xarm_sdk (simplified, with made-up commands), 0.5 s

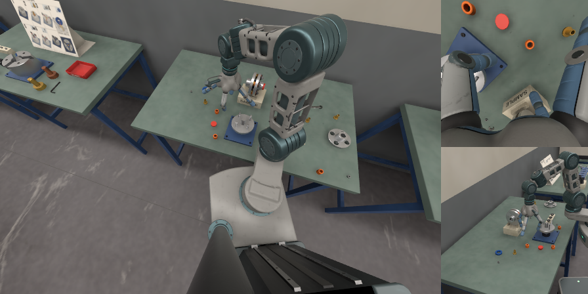R 510 77 121, -1 0 -100, 91 -41 -1, 91, tips 0 -53 158, 124 0 139, 0 57 158, -124 0 138. Base. Camera 0 158 684, 42 -4 -91, -9 -100 0
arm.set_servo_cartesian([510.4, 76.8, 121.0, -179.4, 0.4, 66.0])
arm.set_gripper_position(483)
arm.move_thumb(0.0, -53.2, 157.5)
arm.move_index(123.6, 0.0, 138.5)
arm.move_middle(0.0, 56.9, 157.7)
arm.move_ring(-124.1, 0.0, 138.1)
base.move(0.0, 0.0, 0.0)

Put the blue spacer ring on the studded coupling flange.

arm.set_servo_cartesian([617.3, 136.9, 88.1, -180.1, 0.0, 62.7])
arm.set_gripper_position(266)
arm.move_thumb(0.0, -34.0, 130.3)
arm.move_index(123.4, 0.0, 138.6)
arm.move_middle(0.0, 34.4, 130.8)
arm.move_ring(-123.7, 0.0, 138.8)
base.move(0.3, 0.0, 0.0)
